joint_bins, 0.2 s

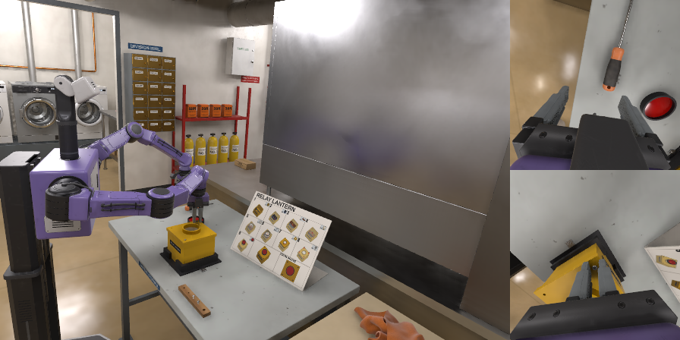R joints 85 3 94 66 -60 -112 -169, 539 51 149, 0 -1 -100, 100 -2 0, 17. L joints 125 45 8 69 -20 -65 31, 538 521 92, 0 0 -100, 41 -91 0, 94. Torso joints 741. Base. Camera 300 -1344 809, 32 90 -28, 95 -31 8

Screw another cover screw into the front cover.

128 128 128 127 128 128 127 46 128 128 128 128 128 128 128 255 128 128 128 128
